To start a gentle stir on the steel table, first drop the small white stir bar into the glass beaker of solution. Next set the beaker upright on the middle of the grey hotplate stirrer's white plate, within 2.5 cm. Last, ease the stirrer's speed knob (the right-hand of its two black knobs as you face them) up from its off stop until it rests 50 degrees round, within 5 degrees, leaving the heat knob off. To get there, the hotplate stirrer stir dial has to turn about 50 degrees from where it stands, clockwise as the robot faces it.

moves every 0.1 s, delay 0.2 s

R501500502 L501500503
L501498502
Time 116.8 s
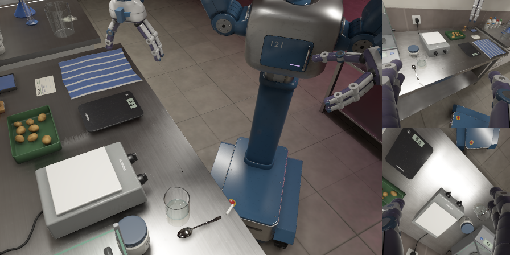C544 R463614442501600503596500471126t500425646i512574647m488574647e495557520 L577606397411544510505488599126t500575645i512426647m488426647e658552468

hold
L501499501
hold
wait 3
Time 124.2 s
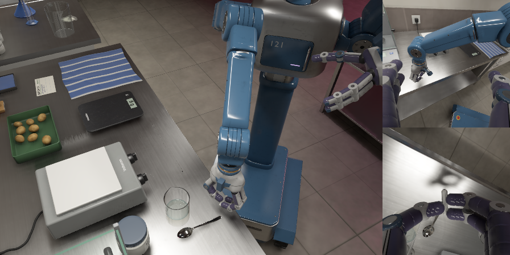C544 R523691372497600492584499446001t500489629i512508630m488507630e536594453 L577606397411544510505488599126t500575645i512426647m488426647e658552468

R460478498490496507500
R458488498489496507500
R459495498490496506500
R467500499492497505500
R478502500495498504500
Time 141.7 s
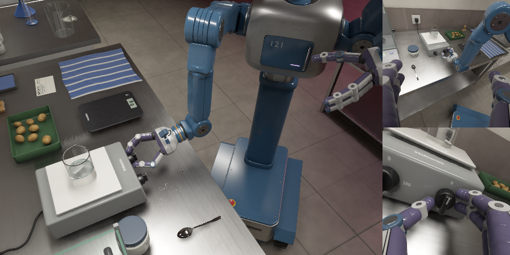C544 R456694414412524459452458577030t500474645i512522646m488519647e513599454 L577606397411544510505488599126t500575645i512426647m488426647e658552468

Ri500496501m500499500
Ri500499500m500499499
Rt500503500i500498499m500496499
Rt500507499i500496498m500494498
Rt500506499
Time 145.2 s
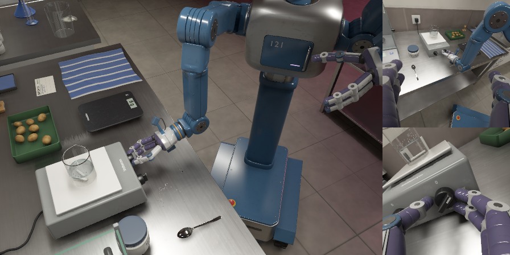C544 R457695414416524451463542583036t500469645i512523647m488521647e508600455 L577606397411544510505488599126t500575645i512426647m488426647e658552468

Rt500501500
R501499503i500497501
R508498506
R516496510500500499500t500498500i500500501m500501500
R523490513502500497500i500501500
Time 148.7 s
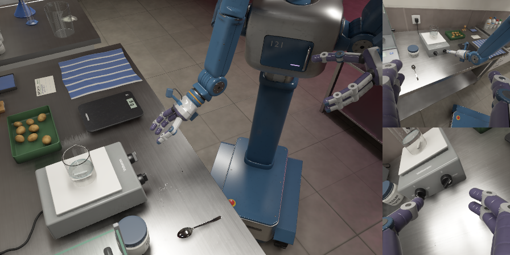C544 R476679425429556458476537590069t500456645i512543647m488543646e537568471 L577606397411544510505488599126t500575645i512426647m488426647e658552468

hold
hold
hold
hold
hold
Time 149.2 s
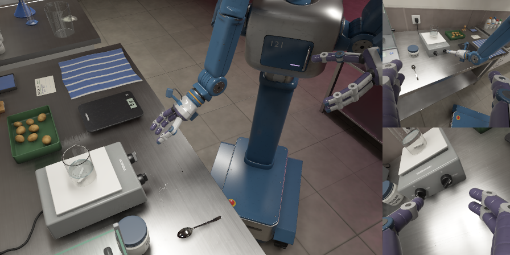C544 R476679425429556458476537590069t500456645i512543647m488543646e537568471 L577606397411544510505488599126t500575645i512426647m488426647e658552468

hold
hold
hold
hold
hold
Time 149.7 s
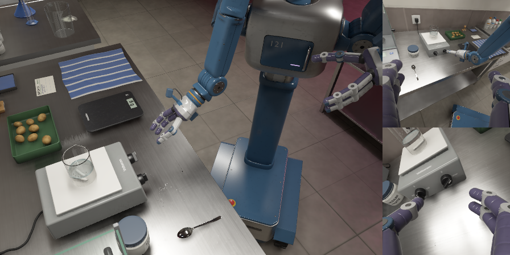C544 R476679425429556458476537590069t500456645i512543647m488543646e537568471 L577606397411544510505488599126t500575645i512426647m488426647e658552468

hold
hold
hold
hold
hold
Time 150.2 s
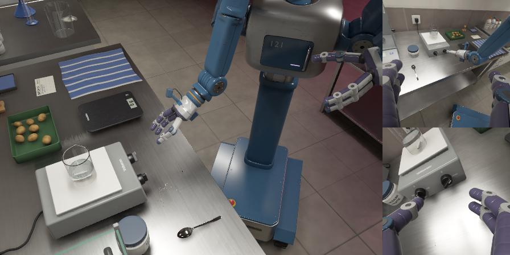C544 R476679425429556458476537590069t500456645i512543647m488543646e537568471 L577606397411544510505488599126t500575645i512426647m488426647e658552468

hold
hold
hold
R496505499498500504500t500502500i500498500m500498500
R490512496496500508500t500504500i500497500m500497500
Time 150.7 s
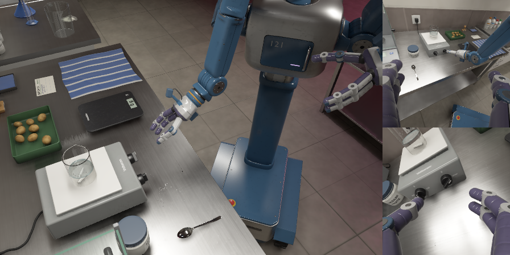C544 R476679425429556458476537590069t500456645i512543647m488543646e537568471 L577606397411544510505488599126t500575645i512426647m488426647e658552468

R483520492494500512500t500505500i500495500m500495500
R479524490492500514500t500505500i500495500m500495500
R478524490492500515500t500505500i500495500m500495500
R478522492492500514500t500505500i500495500m500495500
R480516493494500510500t500505500i500495500m500495500
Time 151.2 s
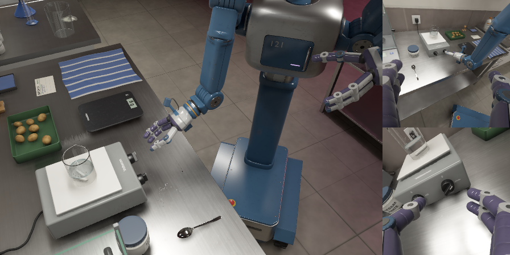C544 R470686421421541454470540587061t500461645i512539647m488539646e526581461 L577606397411544510505488599126t500575645i512426647m488426647e658552468

R481510493496500506500t500505500i500495500m500495500
R483505493t500505500i500495500m500495500
R486502494t500501500i500499500m500499500
R492501497t500504499i500496499m500497499
Rt500501500i500498500m500498500
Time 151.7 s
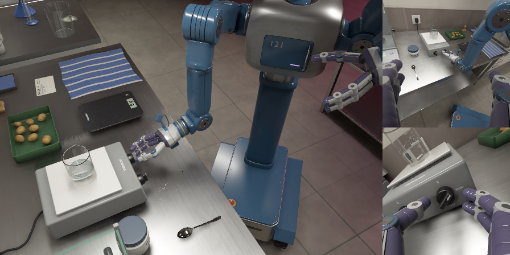C544 R459693416416524451464542583047t500468645i512532647m488532646e510598455 L577606397411544510505488599126t500575645i512426647m488426647e658552468

Rt500503500i500497500
R500498502500500501500t500505500i500496500m500496500
R500499502t500507499i500494499m500495499
Rt500504500i500495500m500496500
Rt500504500i500495500m500496500
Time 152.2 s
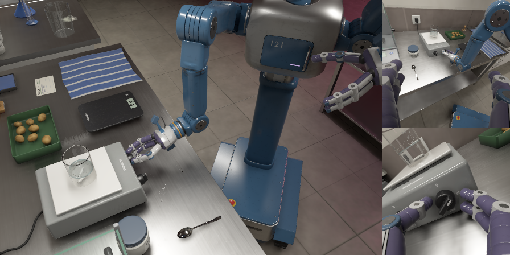C544 R456694414416524451464542583040t500471645i512529647m488529646e508598456 L577606397411544510505488599126t500575645i512426647m488426647e658552468

Rt500498501i500496501m500497501
Ri500496500m500496500
Ri500495500m500496500
Ri500495500m500495500
Ri500495500
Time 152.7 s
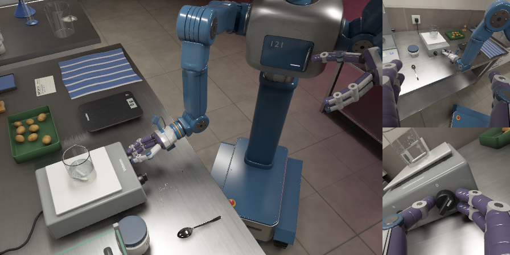C544 R457694414416524451463542583032t500474646i512522647m488524646e508599456 L577606397411544510505488599126t500575645i512426647m488426647e658552468

Ri500495500m500496500
Ri500495500m500496500
Ri500500499m500495500
Rt500503499i500497499m500499500
Rt500507498i500495498m500497498
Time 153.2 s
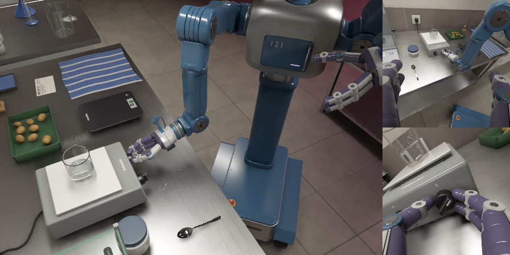C544 R456694415416524451464542583028t500473646i512517647m488519647e508599456 L577606397411544510505488599126t500575645i512426647m488426647e658552468

Rt500508498i500494498m500496498
Rt500505499i500495499m500496499
hold
Rm500496499
Ri500495498
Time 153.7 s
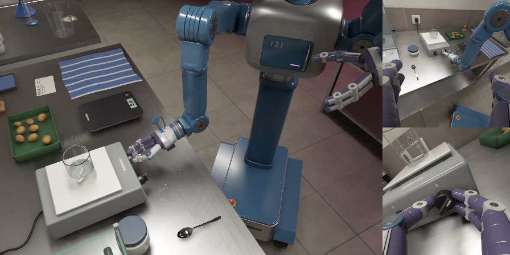C544 R456694414416524451464542583025t500475645i512517647m488518646e508599456 L577606397411544510505488599126t500575645i512426647m488426647e658552468

hold
hold
hold
R501499501504499502500t500505499
R501499501508498504500i500494498
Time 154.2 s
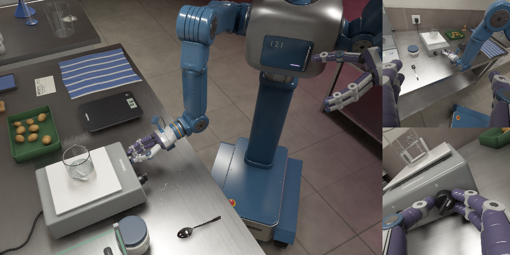C544 R456694414416524451464542583025t500475645i512516647m488518646e508599456 L577606397411544510505488599126t500575645i512426647m488426647e658552468

R500498501506499503500m500495498
R500499502t500506498i500493498
hold
hold
Rt500504499i500495499m500496499
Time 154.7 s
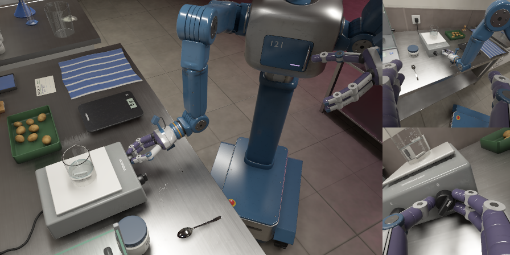C544 R456694414416525452461534585025t500475645i512517647m488518646e508598456 L577606397411544510505488599126t500575645i512426647m488426647e658552468

Rt500502500i500498500m500499500
Rt500499500i500501500m500501500
Rt500497500i500503500m500503500
Rt500495500i500505500m500505500
Rt500487500i500519499m500516500
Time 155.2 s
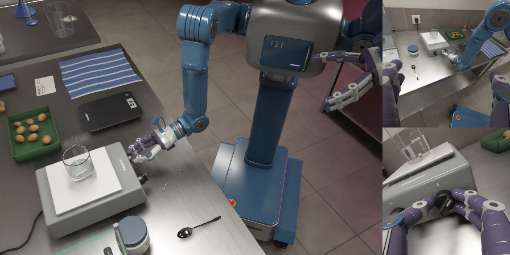C544 R456694414416525452461534585026t500475645i512517647m488519647e508598456 L577606397411544510505488599126t500575645i512426647m488426647e658552468

Rt500491500i500521499m500514500
Rt500495500i500521499m500510500
Ri500507500
Ri500498500
R502499502
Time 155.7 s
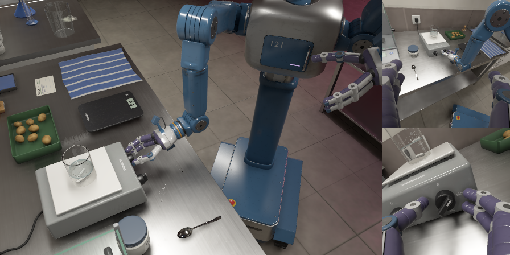C544 R456694414416525452461534585054t500464645i512537646m488533647e508598456 L577606397411544510505488599126t500575645i512426647m488426647e658552468

R509497506
R516495510501500500500t500499500i500499500m500502500
R523491513502500497500
R527485515503500494500t500496500i500504500m500505500
R526479515505500490500t500496500
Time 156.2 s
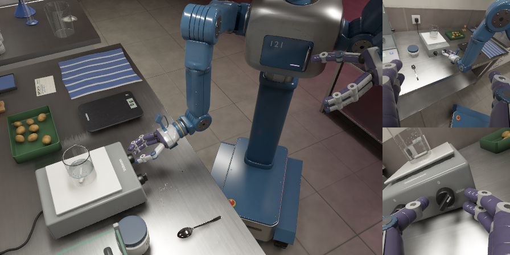C544 R460693416416525452461534586053t500464645i512535646m488534647e512597455 L577606397411544510505488599126t500575645i512426647m488426647e658552468

R522476513507500487500t500494500i500506500m500506500
R519474512508500486500
R518475512507500486500t500495500i500504500m500505500
R515480509506500489500t500497500m500503500
R511486506504500492500
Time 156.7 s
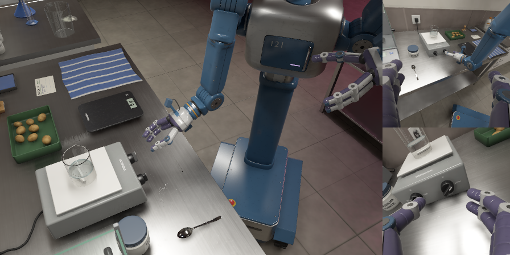C544 R472683423422544455467532589064t500459645i512540646m488540647e530577463 L577606397411544510505488599126t500575645i512426647m488426647e658552468

R507493503502500495500
hold
hold
hold
hold
